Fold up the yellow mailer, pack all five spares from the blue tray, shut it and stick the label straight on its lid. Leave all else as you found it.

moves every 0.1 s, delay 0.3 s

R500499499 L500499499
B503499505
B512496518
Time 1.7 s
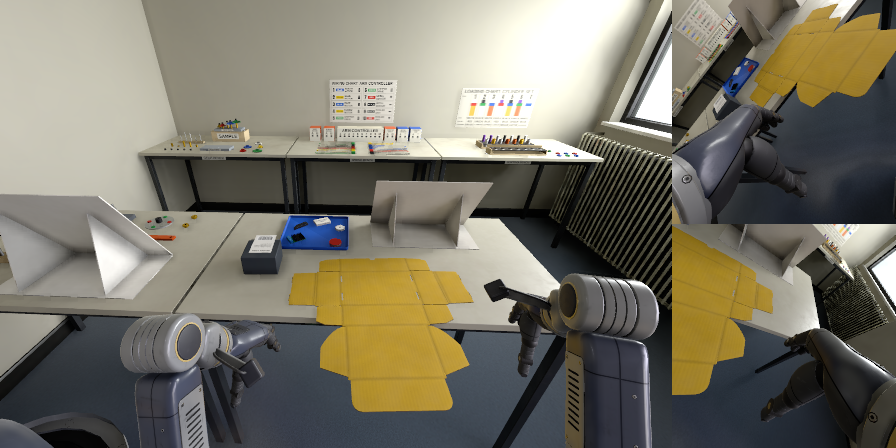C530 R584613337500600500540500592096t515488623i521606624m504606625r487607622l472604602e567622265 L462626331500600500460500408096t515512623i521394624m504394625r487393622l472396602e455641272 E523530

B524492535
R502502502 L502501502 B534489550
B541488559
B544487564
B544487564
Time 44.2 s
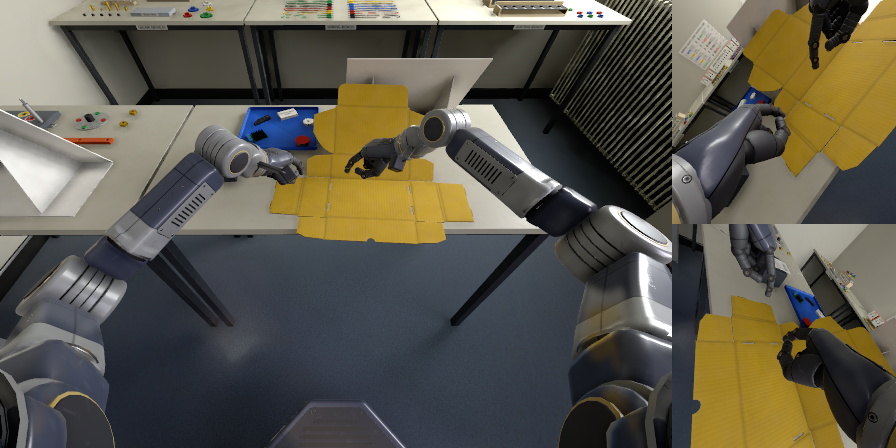C552 R521623382493600506424491564000t533578595i529610621m506540564r490538559l478538554e592581301 L468623375500600509460508409000t532422595i528390621m506460564r490463558l478463555e405597292 E500552

L497504470503506494500e476489474
L498504474501505495500e483491479
L499503482500503497500e490494487
L500501491e495496495
L501501496
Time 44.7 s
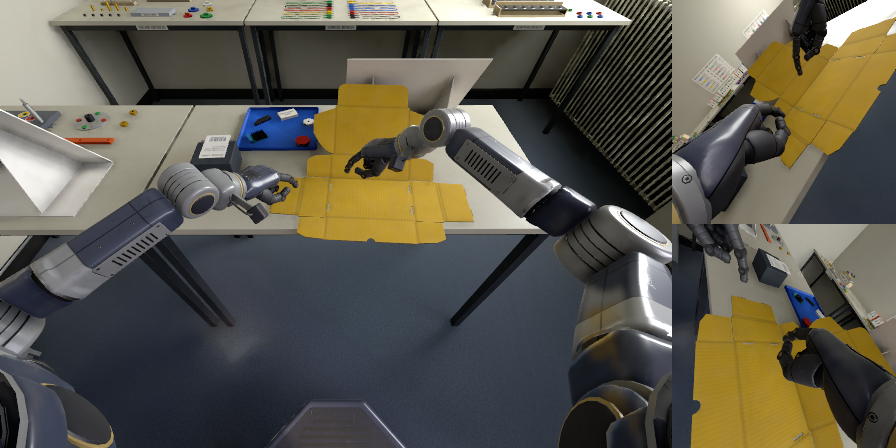C552 R521623382493600506424491564000t533578595i529610621m506540564r490538559l478538554e592581302 L464623360511597522450525417000t532422595i528390621m506460564r490463558l478463555e388590277 E500552

hold
hold
L500499499
hold
hold
Lt500505506i500500501m500500503
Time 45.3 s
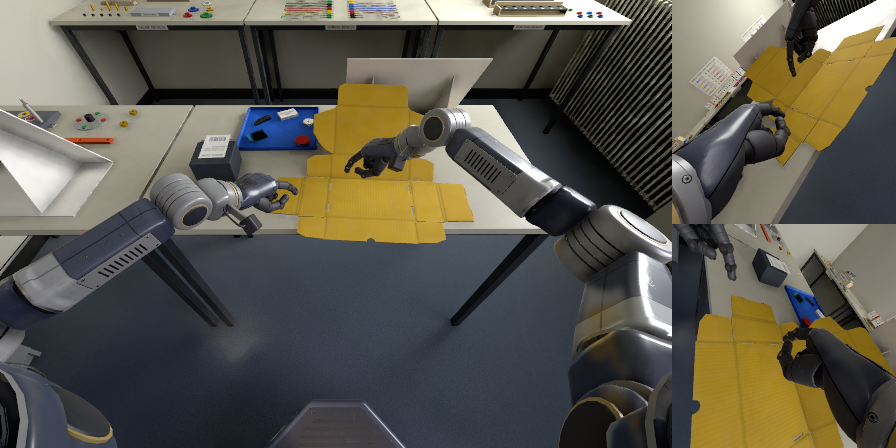C552 R521623382493600506424491564000t533578595i529610621m506540564r490538559l478538554e592581302 L464624357513597522449526418000t532422595i528390621m506460564r490463558l478463555e385589273 E500552

Lt498527524i498501502m499501520r500499501
Lt491555532i496503503m499477551r500499503l501500501
Lt487578522i496504502m500446556r500498506l501499503
Lt486564507m501435539
Lt490541497l501500502
Lt494518496m501478500l500500501
Li500497499r500499502l500500501
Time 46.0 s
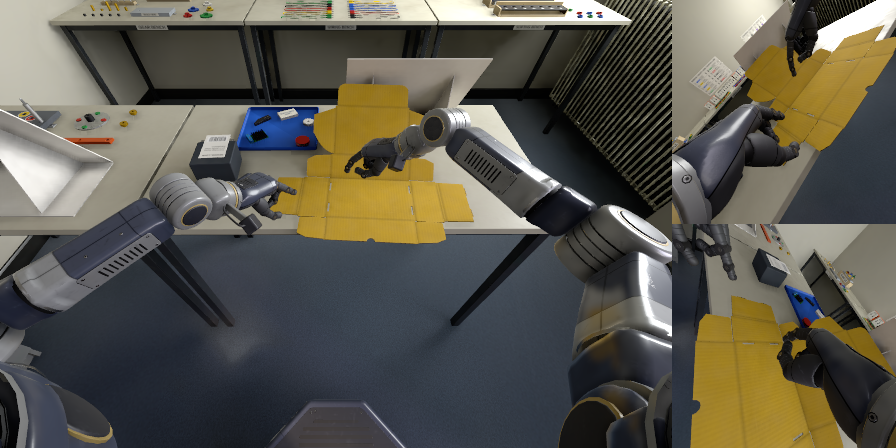C552 R521623382493600506424491564000t533578595i529610621m506540564r490538559l478538554e592581302 L464624357513597522449526418038t526471626i525393624m505443613r490462561l479462556e385589273 E500552

hold
Rt500500501 Ll500499501
Rt499489512i499499501m500498508
Rt495466526i497498502m499505533r500500502l500500501
Rt489429530i495496503m500531555r500501504l501500502
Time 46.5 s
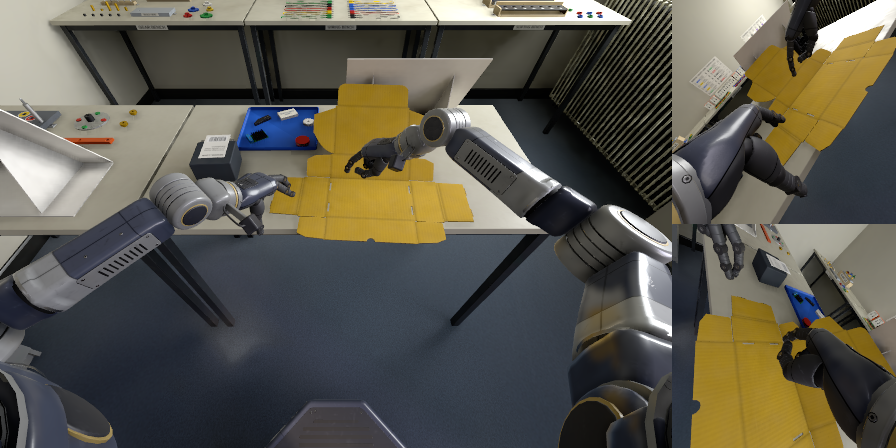C552 R521623382493600506424491564000t533578595i529610621m506540564r490538559l478538554e592581302 L464624357513597522449526418096t515512623i524397625m506394625r490460565l478462558e385589273 E500552

Rt487430519m501565550r500502506l501501503
Rt486442503m501561528l501500502
Rt491469495m500536507r500501503
Rm500514499l500500501
Rr500501501
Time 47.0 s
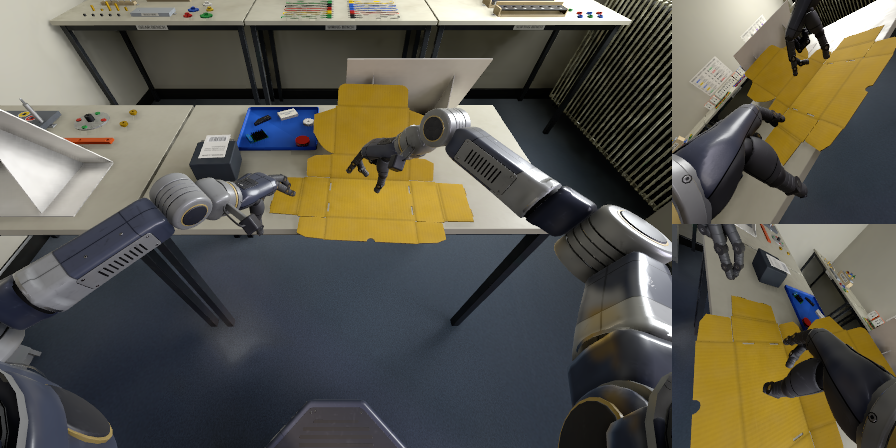C552 R521623382493600506424491564070t522509627i524607624m506581624r490539563l479538557e592581302 L464624357513597522449526418096t515512623i524395625m506394625r490460566l478461559e385589273 E500552

Rm500503500l501501501
Rl501501501 B502498499
Rr500500501 B510489496
B520477492
R505502502499500500500l500500501 B529468489
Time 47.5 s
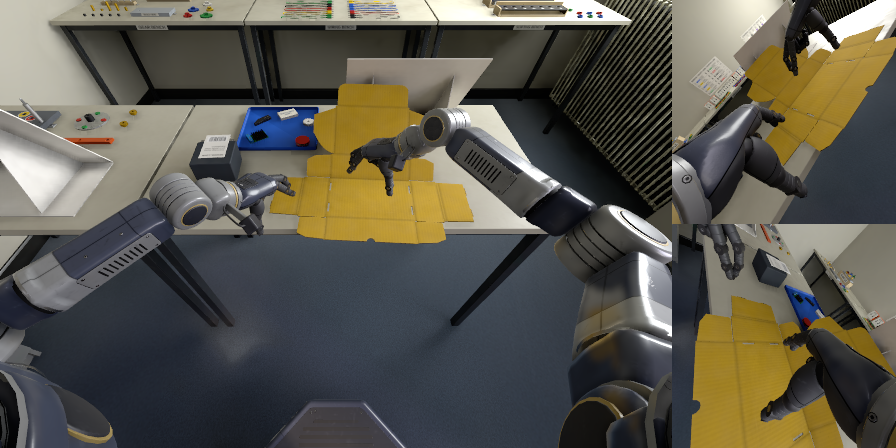C552 R521623382493600506424491564096t515488623i524606624m506606625r490540566l479538558e592581302 L464624357513597522449526418096t515512623i524395625m506394625r490460566l478461559e385589273 E500552

B532464487
L503500501500500500500 B531465487
B525472490
B514484494
hold
